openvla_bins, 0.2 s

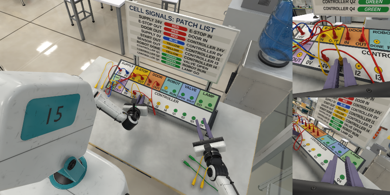R 265 119 938, -4 -67 74, 96 -24 -17, 23. L -28 -1 1147, 20 -46 87, 98 5 -20, 11. Base. Camera 981, 0 -62 -79

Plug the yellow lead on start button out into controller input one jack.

128 128 128 128 128 128 46 128 128 128 130 129 127 47 128 128 128
